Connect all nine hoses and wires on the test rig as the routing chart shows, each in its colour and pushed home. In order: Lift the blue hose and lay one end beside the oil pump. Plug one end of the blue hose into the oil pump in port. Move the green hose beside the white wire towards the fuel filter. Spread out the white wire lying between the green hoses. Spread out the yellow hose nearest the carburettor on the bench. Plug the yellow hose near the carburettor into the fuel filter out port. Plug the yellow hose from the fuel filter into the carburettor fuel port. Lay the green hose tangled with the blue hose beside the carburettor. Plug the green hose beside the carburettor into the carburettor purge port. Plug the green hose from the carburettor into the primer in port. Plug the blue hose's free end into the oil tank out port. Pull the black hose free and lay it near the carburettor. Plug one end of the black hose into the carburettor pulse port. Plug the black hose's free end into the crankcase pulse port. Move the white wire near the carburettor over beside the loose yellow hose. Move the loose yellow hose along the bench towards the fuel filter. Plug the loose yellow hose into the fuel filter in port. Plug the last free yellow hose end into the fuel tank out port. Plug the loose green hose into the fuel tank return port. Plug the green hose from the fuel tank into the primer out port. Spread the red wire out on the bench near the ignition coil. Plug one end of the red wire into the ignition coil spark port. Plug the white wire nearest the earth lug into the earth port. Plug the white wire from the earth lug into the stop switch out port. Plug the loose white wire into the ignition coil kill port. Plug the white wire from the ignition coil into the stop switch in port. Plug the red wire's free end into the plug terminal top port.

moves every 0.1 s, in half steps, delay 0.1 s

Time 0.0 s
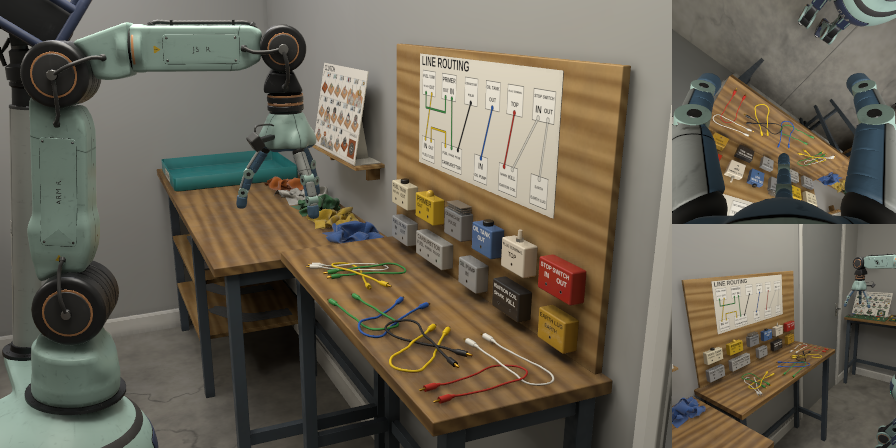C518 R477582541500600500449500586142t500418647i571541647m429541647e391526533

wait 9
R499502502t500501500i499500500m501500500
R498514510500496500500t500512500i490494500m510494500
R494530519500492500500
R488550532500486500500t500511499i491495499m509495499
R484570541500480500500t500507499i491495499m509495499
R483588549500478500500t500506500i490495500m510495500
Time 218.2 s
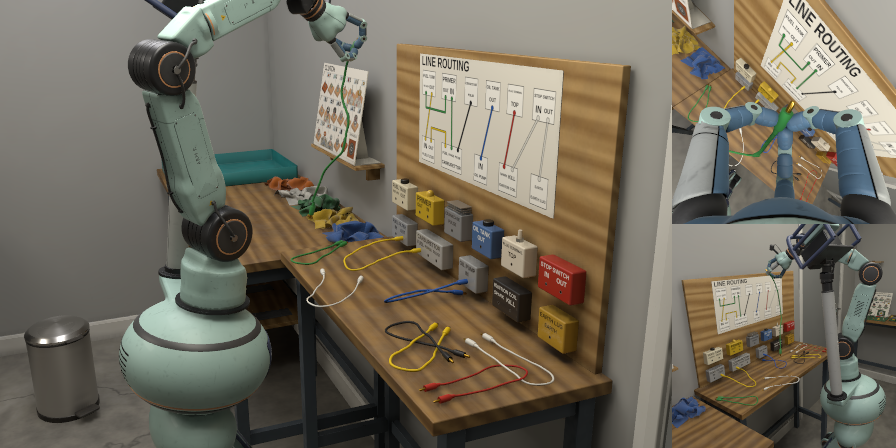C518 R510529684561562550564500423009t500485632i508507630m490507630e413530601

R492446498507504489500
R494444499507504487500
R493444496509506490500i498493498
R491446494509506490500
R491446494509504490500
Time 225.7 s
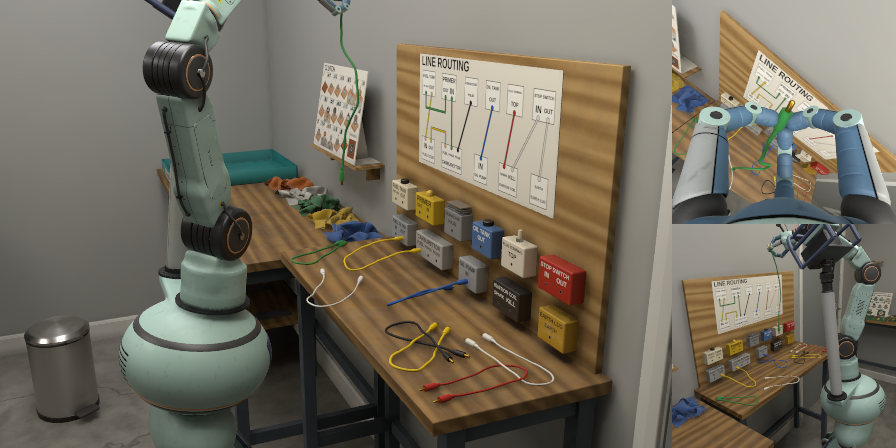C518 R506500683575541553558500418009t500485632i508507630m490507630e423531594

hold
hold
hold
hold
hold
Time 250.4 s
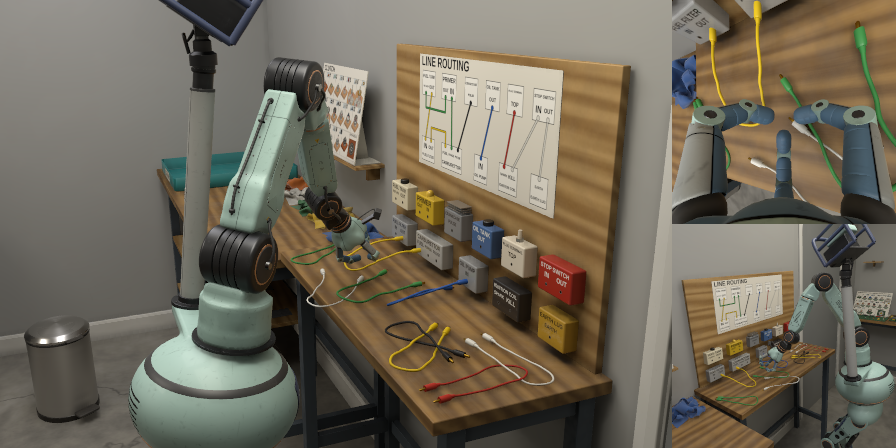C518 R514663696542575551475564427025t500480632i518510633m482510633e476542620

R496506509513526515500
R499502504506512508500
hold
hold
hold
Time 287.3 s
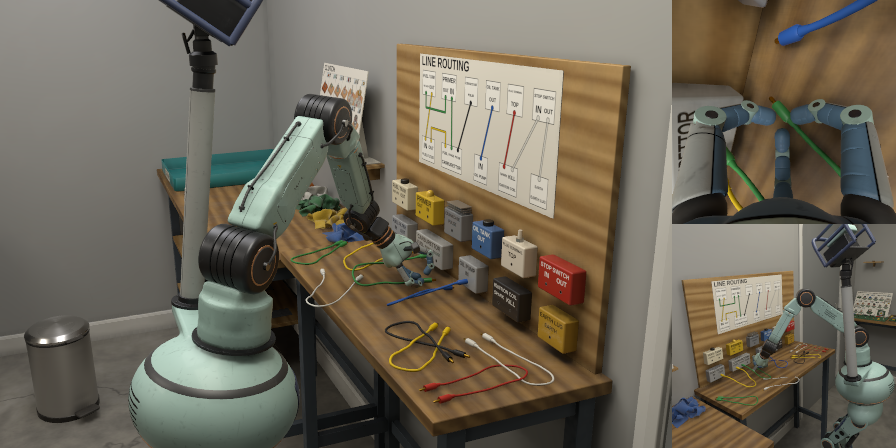C518 R552679692565576509425565489022t500480632i517508632m483508632e490563638

hold
R500494500
R500482500
R491470502
R481466502
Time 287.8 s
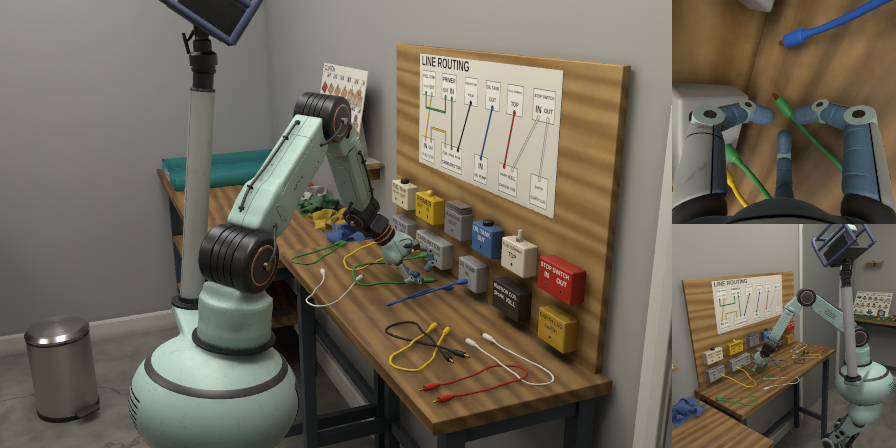C518 R552676692565576509425565489025t500479632i518510632m482511632e490561637

R466466504
R455468506m500499500
R452470505
R452474503
R460480503
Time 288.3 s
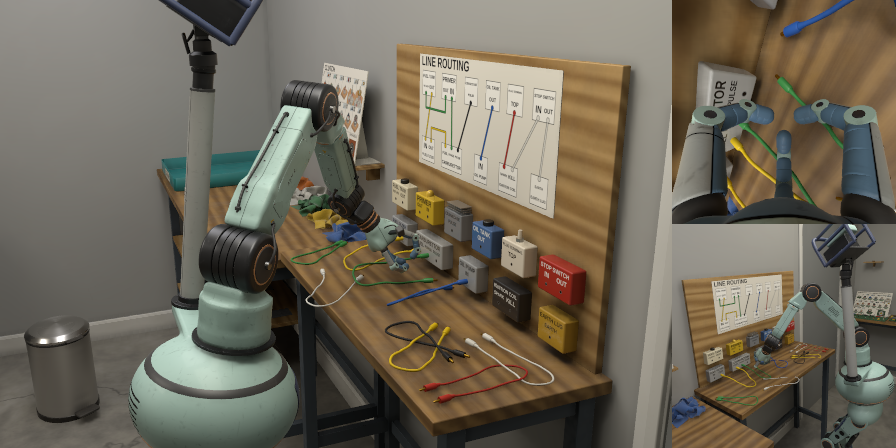C518 R541667693565576509425565489025t500479632i518510632m482510632e483555634

R470484503
R483490502
hold
hold
hold
hold
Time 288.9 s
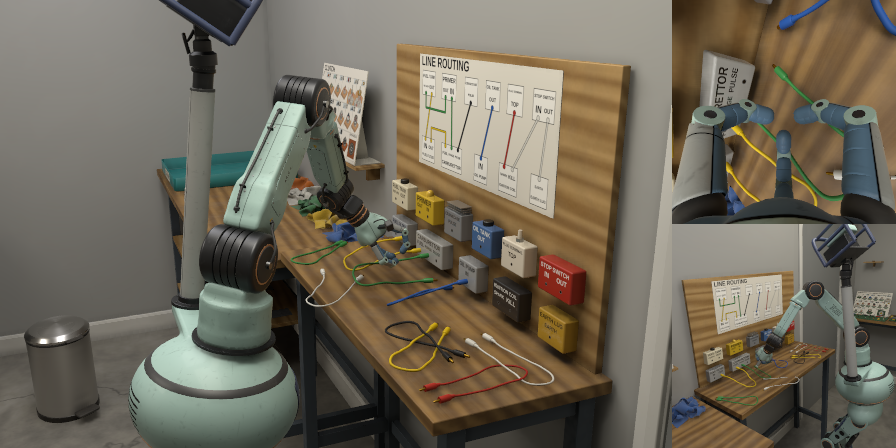C518 R536664693565576509425565489025t500479632i518510632m482510632e479552633

R510500502500504500500
R518500502500506500500
R520500503500508500500
R518500502500506500500
R512500501
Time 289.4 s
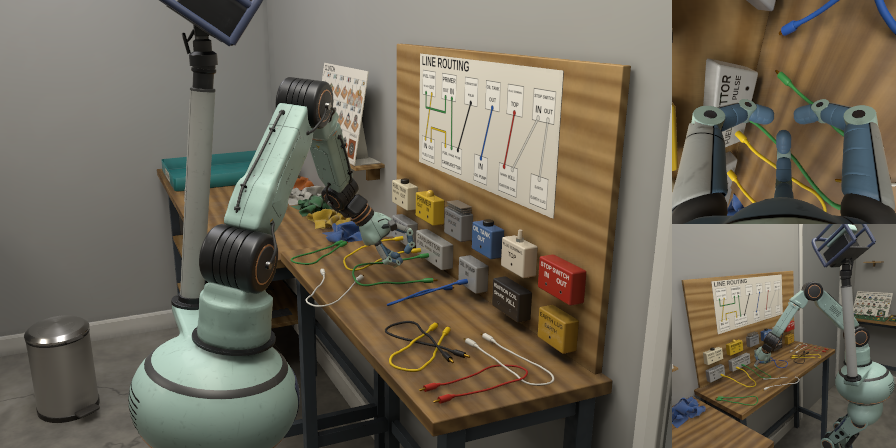C518 R539664693565576506425565492025t500479632i518510632m482510632e480553633

hold
hold
hold
hold
R515508499500502500500
R531518497
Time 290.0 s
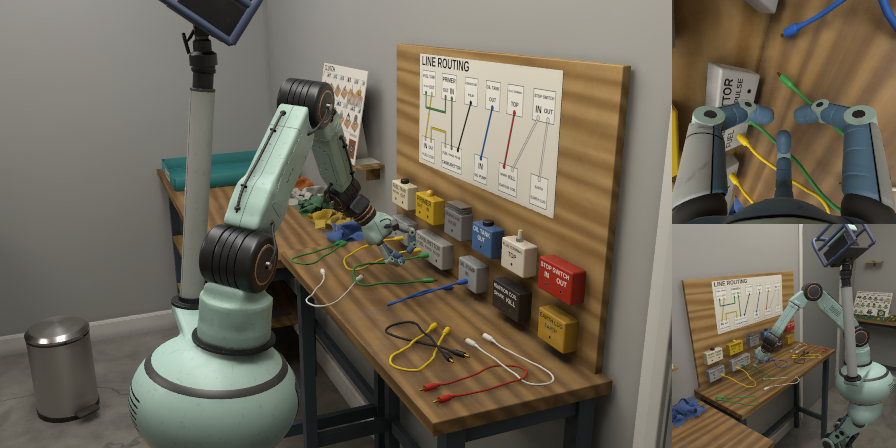C518 R541665694565576505425565493025t500479632i518510632m482510632e481553634

R551528492502504499500
R560534488
R556540489
R543542494500502500500
R523538497
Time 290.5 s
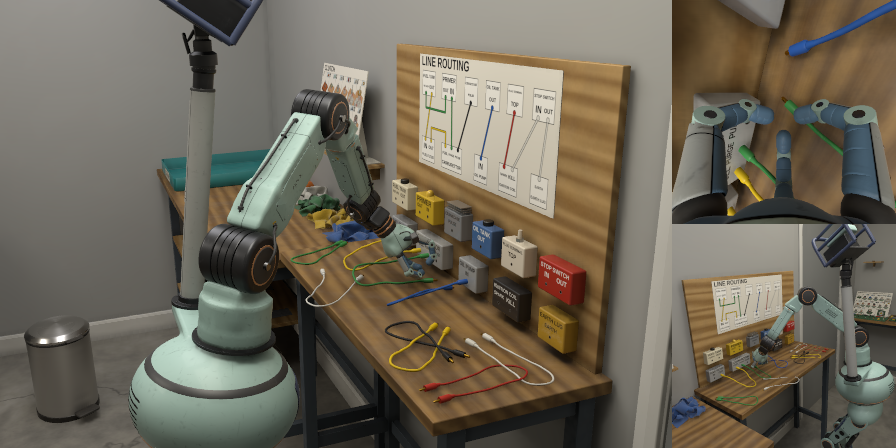C518 R553672691565575504425566495025t500479632i518510632m482510632e489560636

R508528500
R500516498
hold
hold
hold
hold
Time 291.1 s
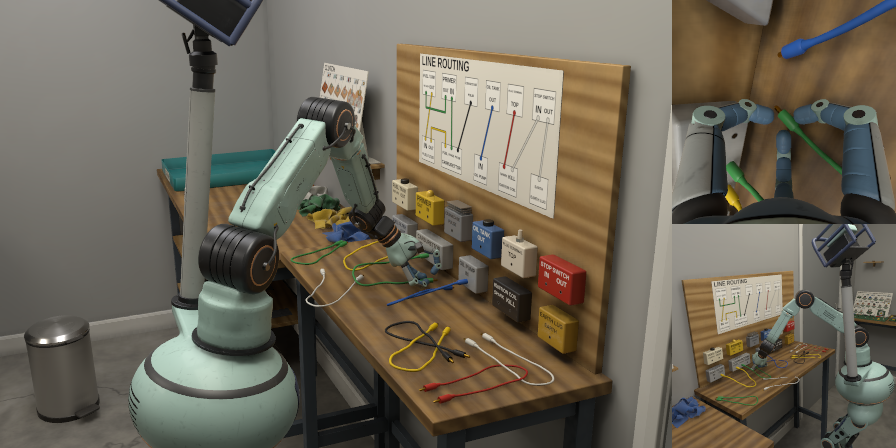C518 R556679691566575504425566496025t500479632i518510632m482510632e491564638

R498504500
R496508499
Ri499501500m500501500
hold
R500506498t500505500i496500501m505500501
hold
Ri496500501
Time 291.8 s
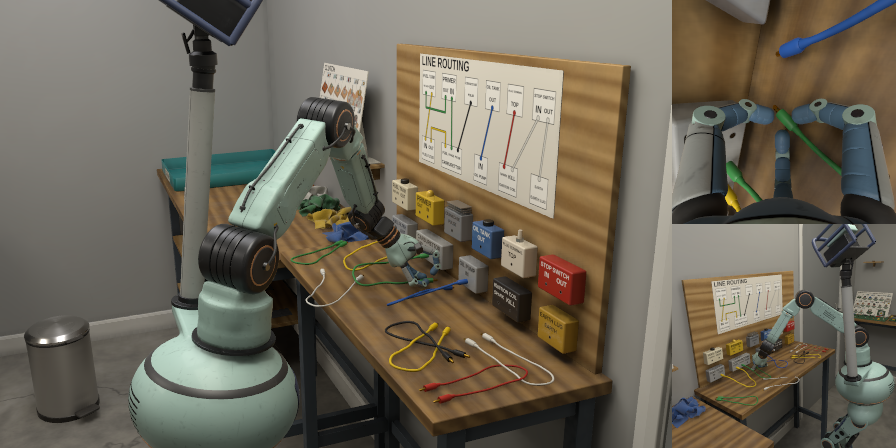C518 R556679691565576504425566496023t500480632i518508632m482508632e491564638

Rt500504500i495499500m505499500
Rt500504500i495499500m505499500
Rt500504500i495499500
Rt500500499i498501499m502501499
Rt500501498i495499496m506499496
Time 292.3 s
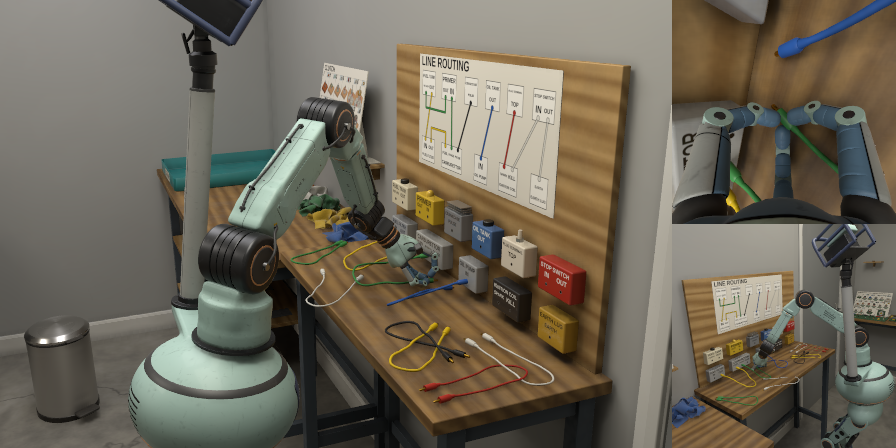C518 R556679691565576504424565496011t500487632i513505633m488505633e491565638

Rt500504496i491497493m510496492
Rt500506496i488496492m512495491
R500502500499500498500
R500500500500500492500
R500498500502500484500i488497492
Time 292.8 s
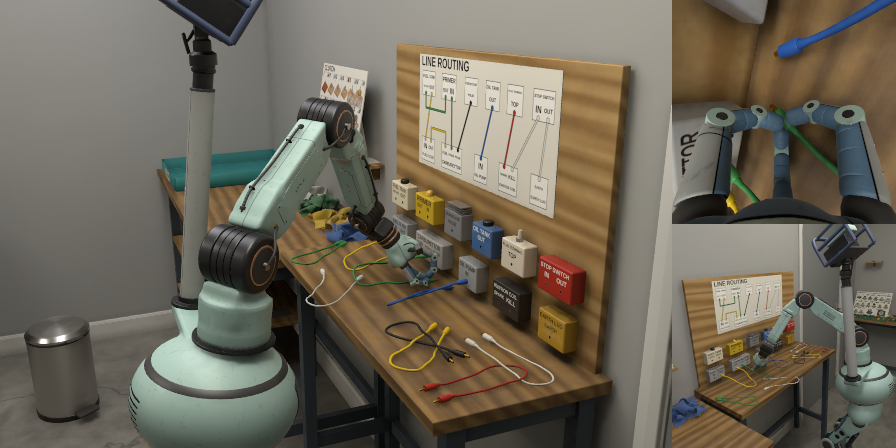C518 R556680690566575504425566496007t500491628i513503632m487503632e491565639

R498496500501500480500t500501500m513497492
R500496502501500478500
R500496502502500476500
R498494501501500478500m513497491
R498492500501500486500i487498492
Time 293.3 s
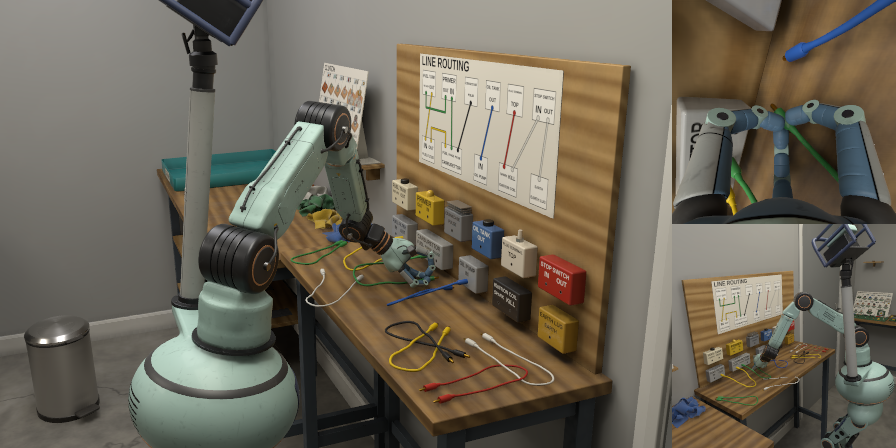C518 R556678690577564504436577496007t500492628i513503632m488503632e489567642

R500488500
R500480500500500502500
R500474500498500508500
R500474498500500510500t500500501
R502478500500500508500
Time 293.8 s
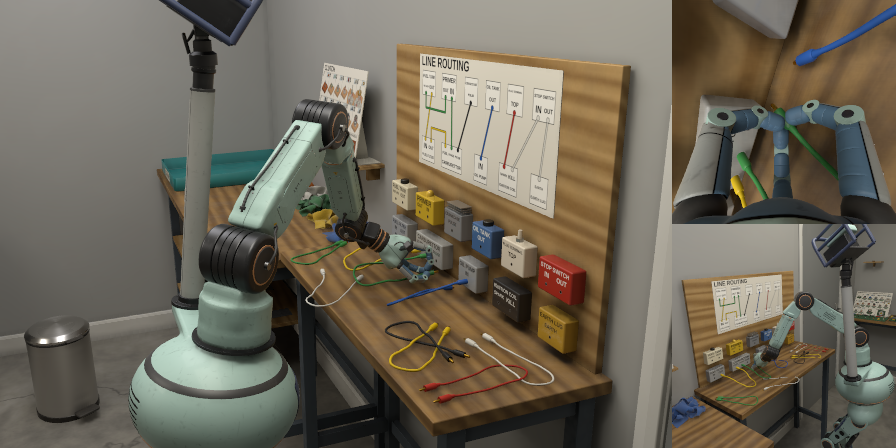C518 R556674691581559505442581497007t500492628i513503632m488503632e488565641

R502486500t500501499i488498492m512498492
R501492502500500502500
R500498500
hold
Ri489495492m511501495
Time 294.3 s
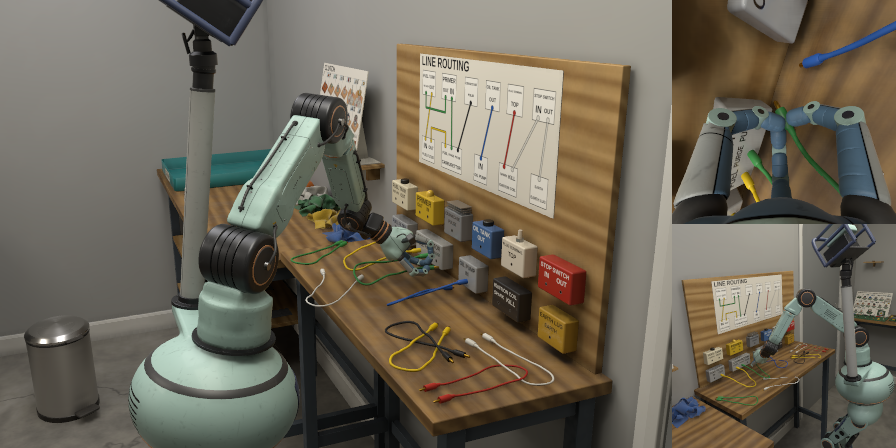C518 R556670691578563505438578496005t500493628i512505632m488499630e488562639

hold
Rm511501494
R500498502
R495490505501496496500
R491480510502490492500
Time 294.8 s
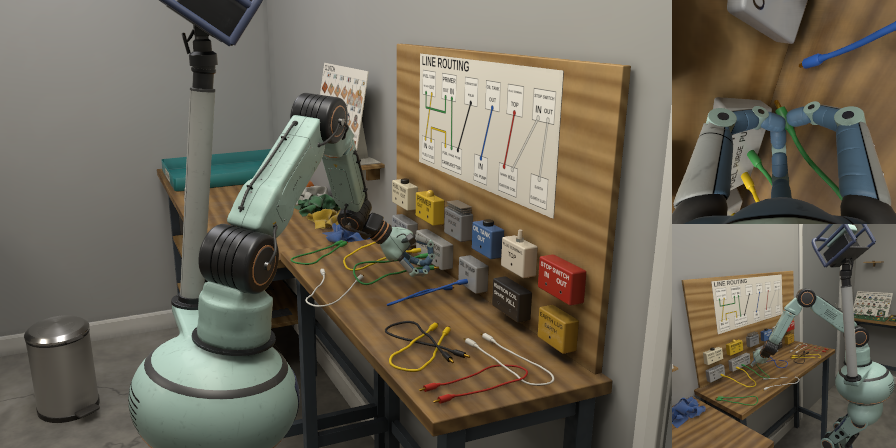C518 R556670691578563505438578496005t500493628i512505632m488499630e488562639

R487466520501484488500
R483450529502480484500m511501495
R476438540504474484500
R472430547503472488500
R469426552501472494500
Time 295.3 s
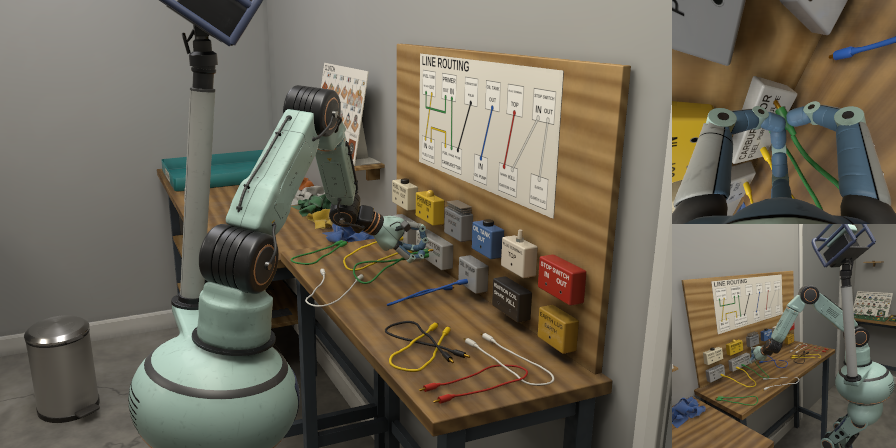C518 R553661696582554516447584490005t500493628i512505632m489499630e484557636

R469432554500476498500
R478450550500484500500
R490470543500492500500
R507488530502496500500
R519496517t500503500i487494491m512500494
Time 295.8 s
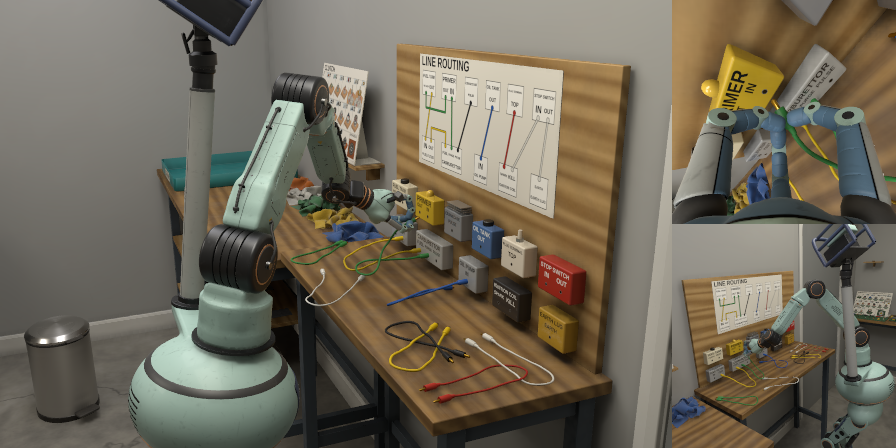C518 R546644710580551533453586480005t500493628i512506632m489499630e478550632

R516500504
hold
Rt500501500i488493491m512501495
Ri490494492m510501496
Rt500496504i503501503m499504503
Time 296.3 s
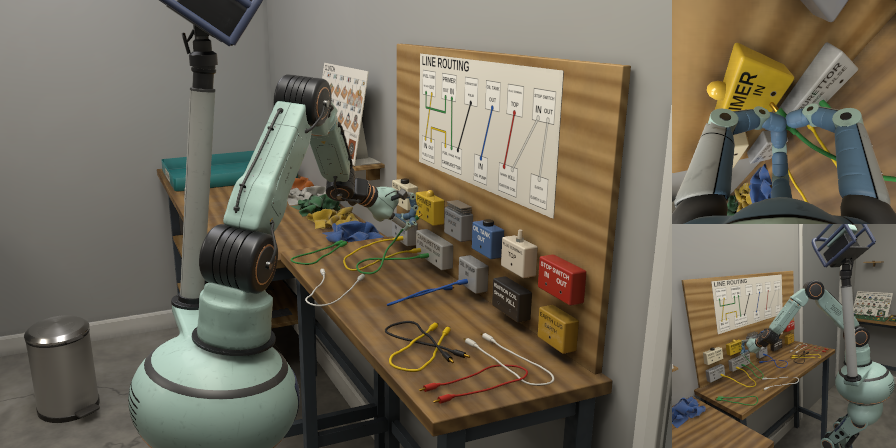C518 R548643713579551534453586480000t500494629i506504630m491500630e480551632

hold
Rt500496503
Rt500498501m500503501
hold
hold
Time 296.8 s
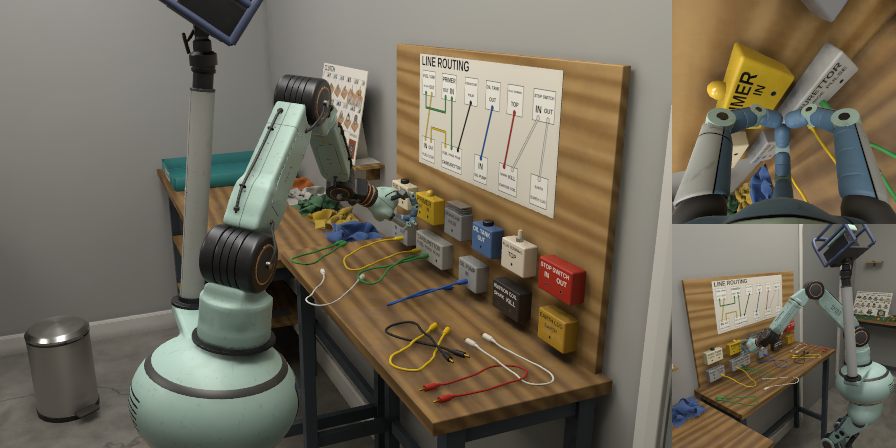C518 R548643713579551535453586480005t500489633i509505632m490504632e480551632

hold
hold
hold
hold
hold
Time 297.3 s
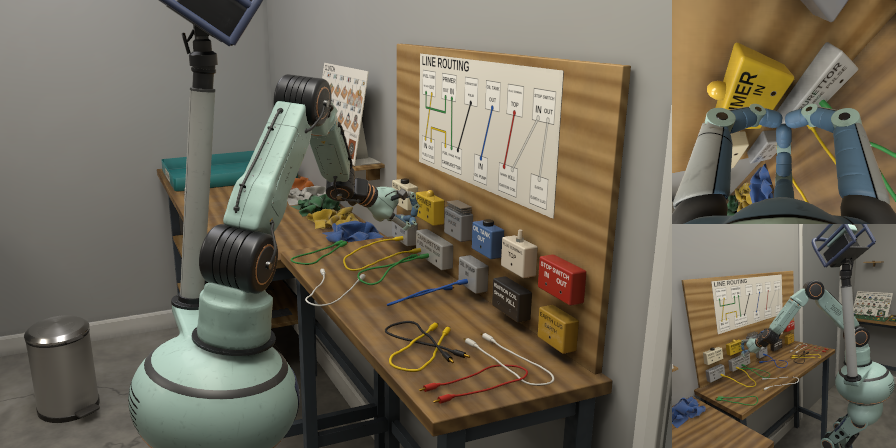C518 R548643713579551535453586480006t500489633i509505633m490506633e480551632

hold
R485500494t500490500i509505500m492505500
R468502488
R453502483500498502500
R444506476497496503500
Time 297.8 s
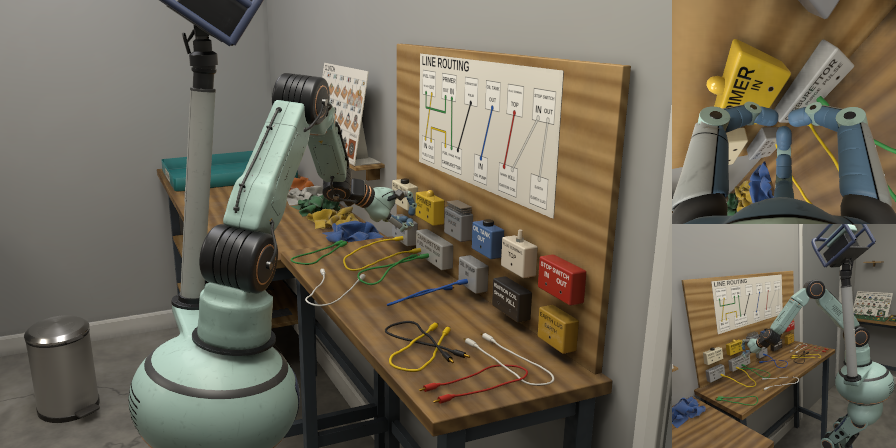C518 R545644712579551535453586480018t500482633i514508632m485509633e478550632

R444512468496492507500
R449520463493488513500
R456528461490484518500
R462536460487480521500
R467540459486476523500
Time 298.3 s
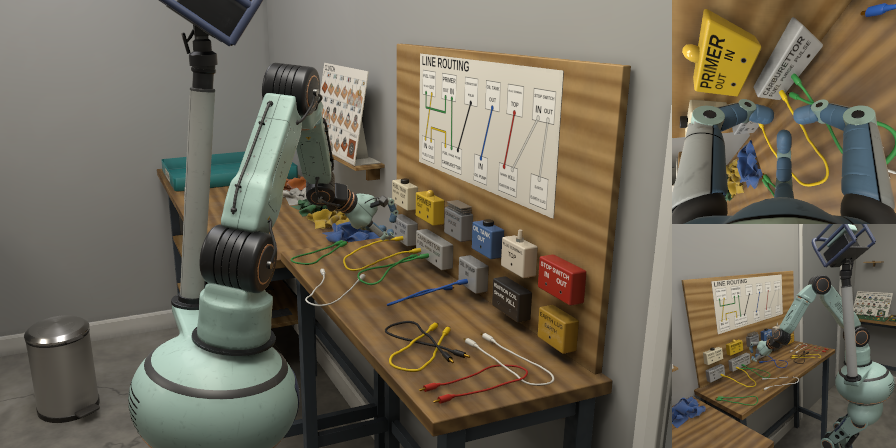C518 R530648704571559539448581471025t500479633i518510633m482510633e474544625

R470538462484476523500
R476530470488482518500
R482522479491488512500
R491514487494492507500
hold
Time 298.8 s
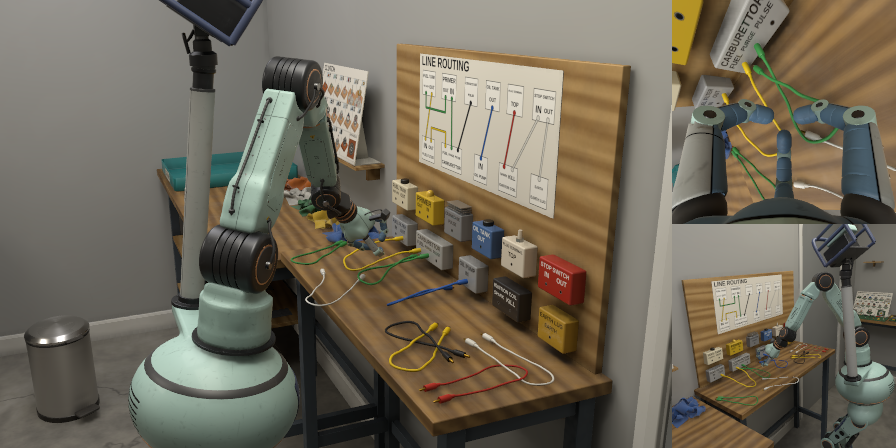C518 R523657695553573542443568454025t500479633i518510633m482510633e475541619

hold
hold
hold
R513510505500496500500
R524522510500492500500
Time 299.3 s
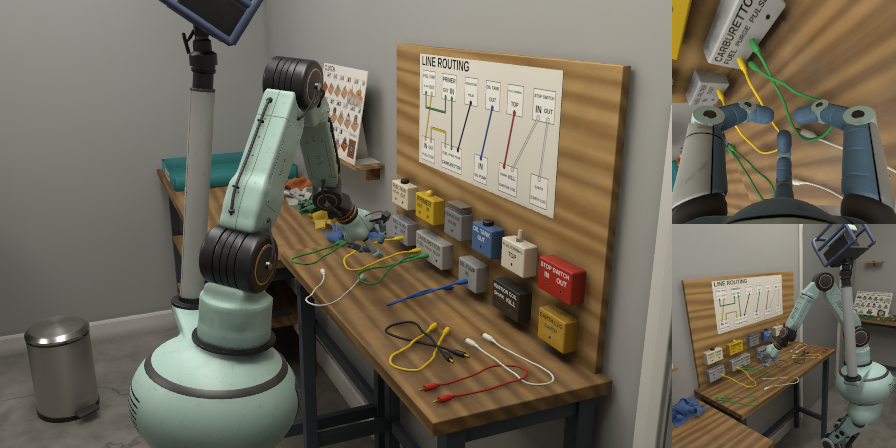C518 R522658695550575543443566451025t500479633i518510633m482510633e476541619

R538536515500488500500
R541544518500484502500
R534546514500486502500
R522544509500490500500
R511536505
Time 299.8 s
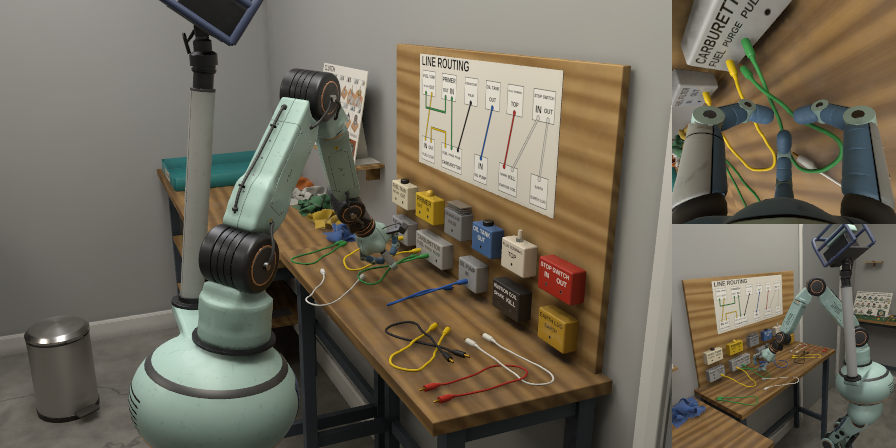C518 R531669698544576548448565444025t500479633i518510633m482510633e484548624

R502526500
R500514500
hold
hold
Rt500506500i496498500m505497500
hold
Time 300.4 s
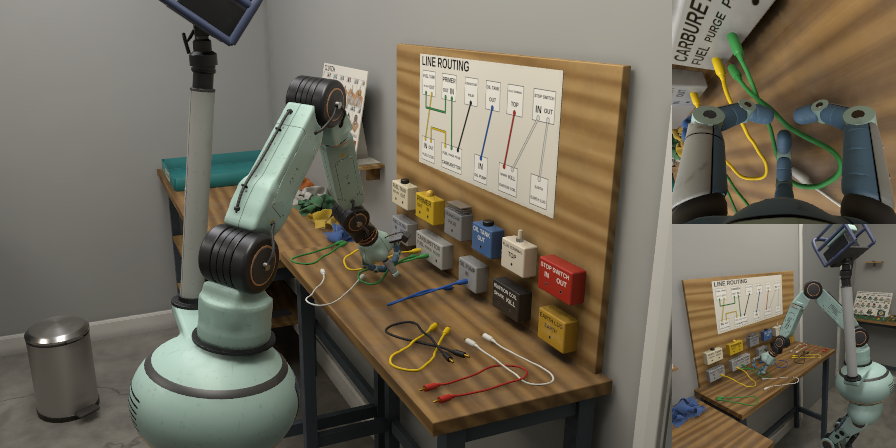C518 R532674699544576548449565444025t500479633i518510633m482510633e487552628

Ri496498500
Rt500504500i496497500m505497500
Rt500504500i496497500m505497500
Rt500504500i496497500m505497500
Rt500504500i495498500m505497499
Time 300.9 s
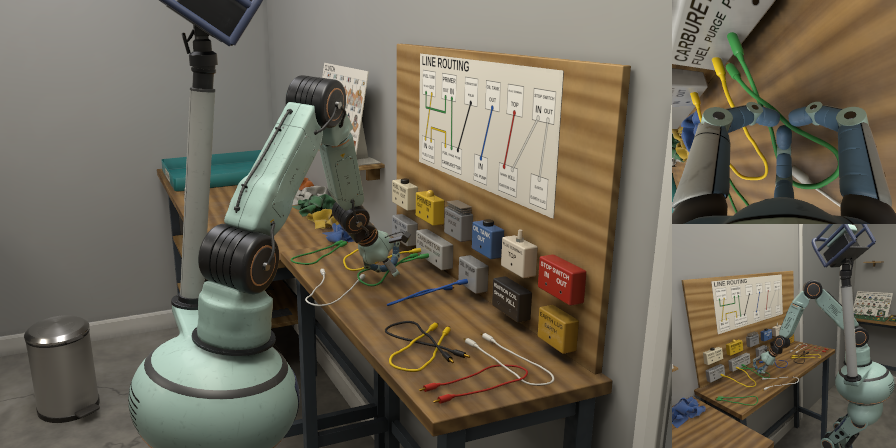C518 R532674699544576548449565444011t500487633i512507633m489506633e487552628

Rt500505500i495498500m505497499
Rt500505500i495497500m505497499
Rt500506499i494497499m504498499
Rt500502498i497499498m503498498
Rt500505496i493496495m507496494
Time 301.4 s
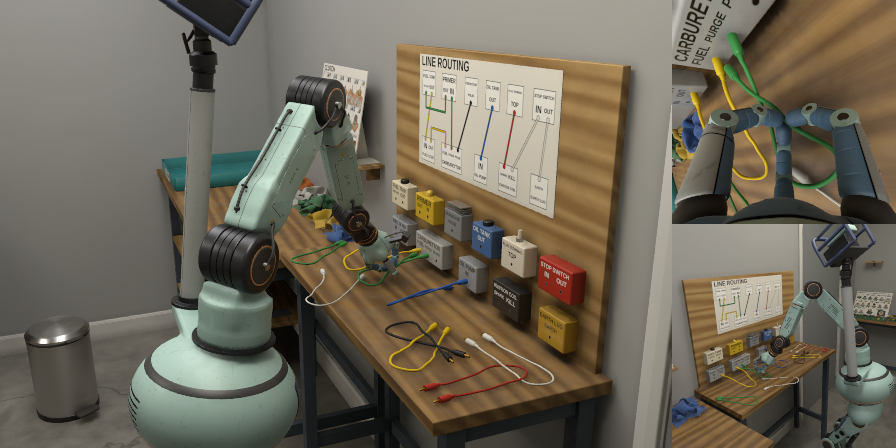C518 R532674699544576548449565444004t500491635i509505635m491505635e487552628

Rt500508494i490494492m511494491
Rt500510494i487493491m513493490
Rt500509494i488493491
hold
R499498498502500499500
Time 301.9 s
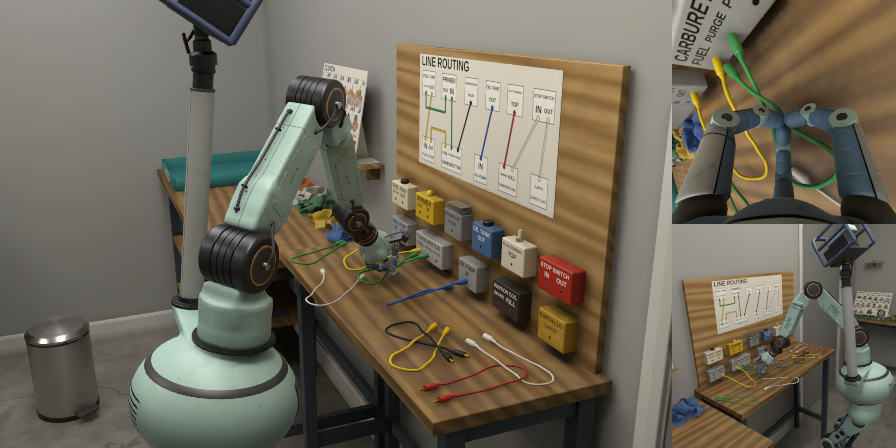C518 R532674699544576548449565444001t500492634i509504634m492504634e487552628

R495486495505502495500
R490474491510506492500
R486468489513510489500
R486470489511514488500
R489480485506522491500
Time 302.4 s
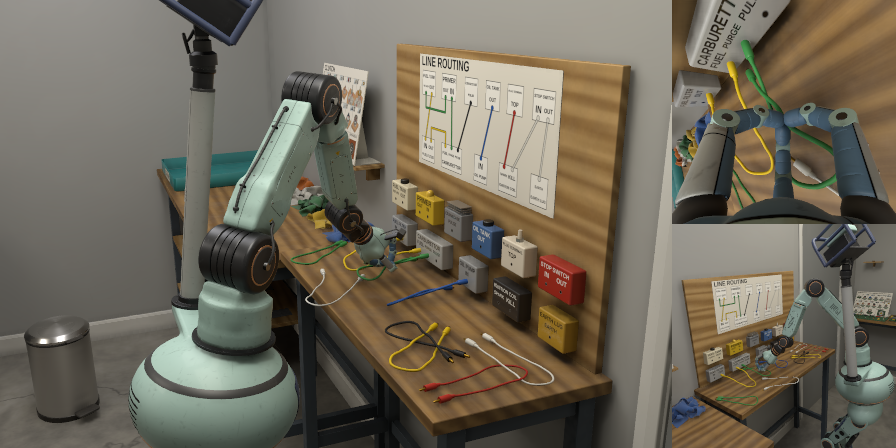C518 R531670698549571551451571449001t500492634i509503634m492503634e484549626

R492488480503530495500
R497496479501534496500
R498500481500534500500
R500502484500534502500
R500502484498534501500
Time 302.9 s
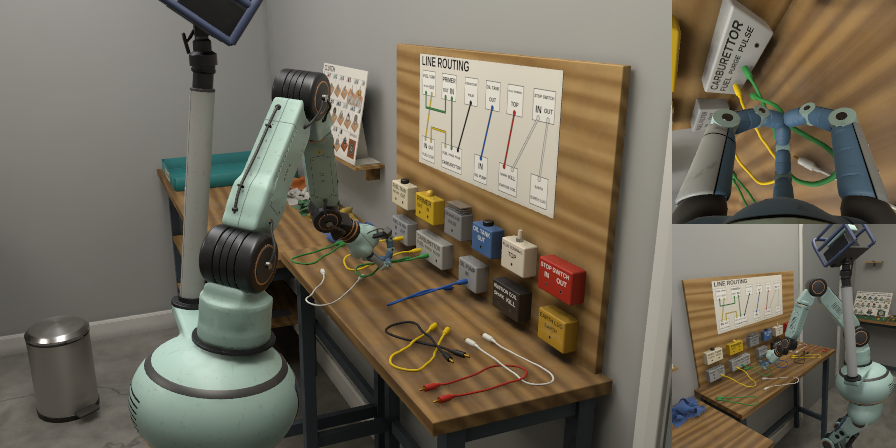C518 R529666692565565538443576467000t500492634i509503633m493503634e479548628

R500502482498534501500
R500506482500534502500
R500514482499532504500
R501522486498528508500
R502528492498518508500
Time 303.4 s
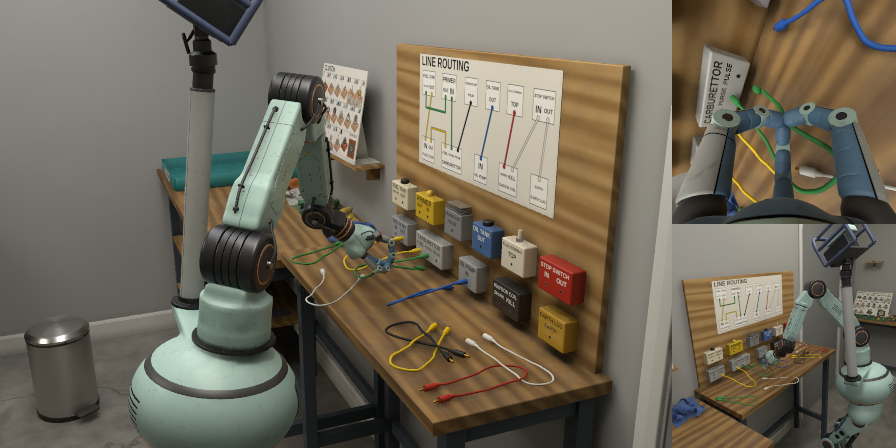C518 R529667687572567518435574484000t500493634i509503633m493503634e476550633

R501532494498510508500
R500532498498506510500
R500532498498504510500
R500530498500502508500
R500524498500500508500
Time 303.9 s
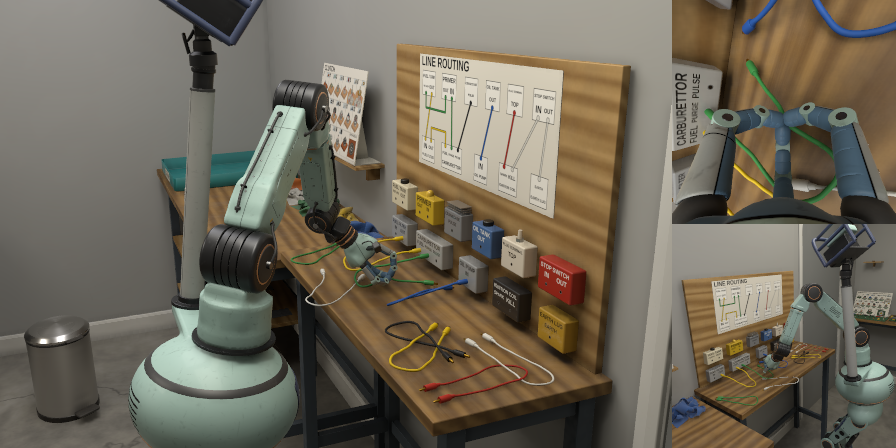C518 R529676685568573507427568492000t500493634i509503633m493502634e479555637

hold
R500502500
hold
hold
Ri488496492
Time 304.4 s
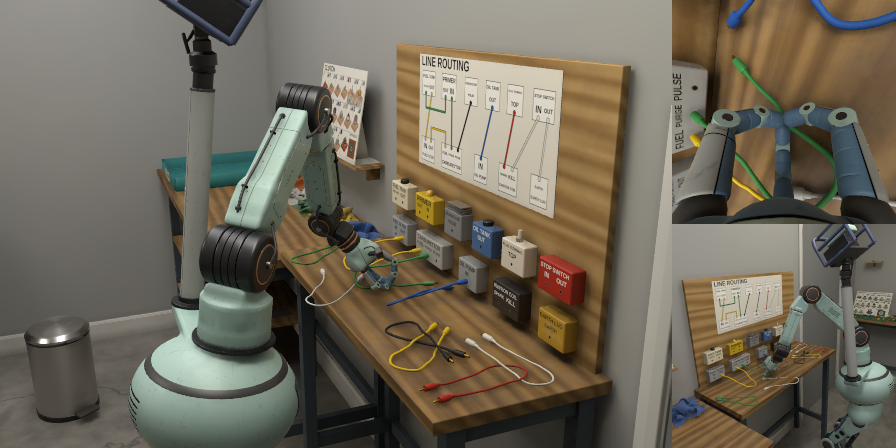C518 R529679684565576507425565492000t500493634i509503633m493503634e480556637

Rt500501496i495499495m505499495
Rt500492498i504504498m495504498
Rt500487499i509507499m490508499
Ri509508500m489508500
hold
hold
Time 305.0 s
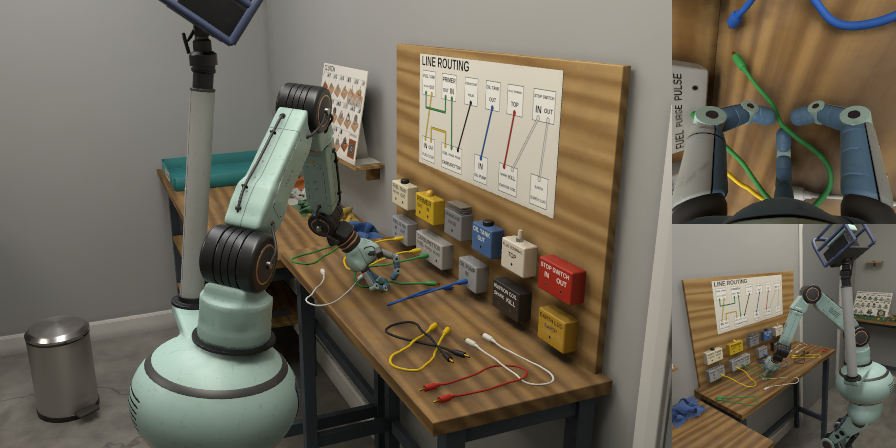C518 R529679684565576507425565492019t500481633i515508632m485508632e480556637

Ri502502501
R500498500i502502501
R502486500
R503472503500502500500m500501501
R510460509500506500500i500500501m501500501
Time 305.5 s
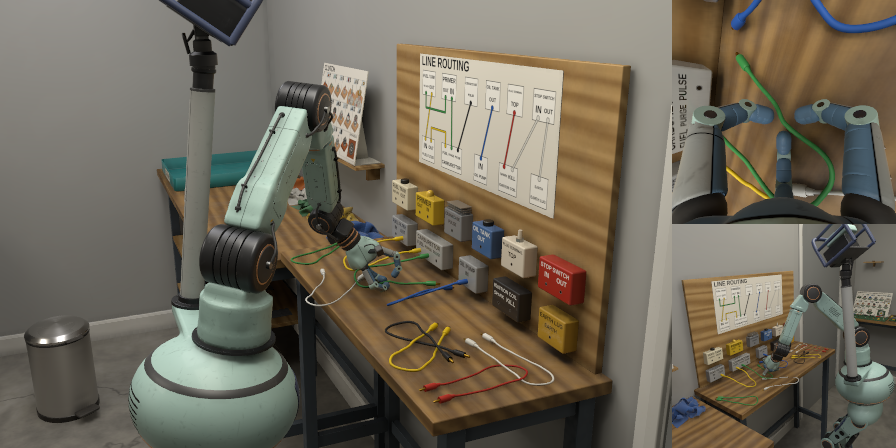C518 R530677685565576507425565492027t500479633i519511632m481511632e480555637

R521458515498512500500i499499500
R536460523499516498500m501499500
R542466524500518500500
R538472521500516500500
R529478517500512500500
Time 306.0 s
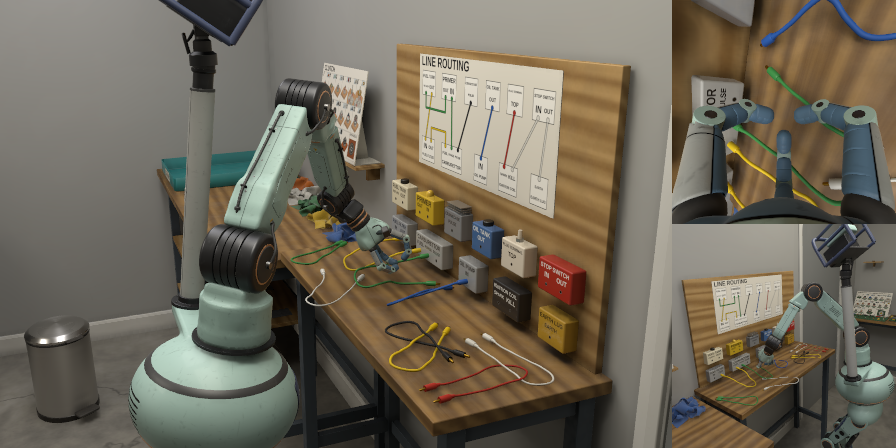C518 R536667689565576499424565500026t500479633i518510633m482510633e480554635

R514488510
R503496503500502498500
hold
hold
hold
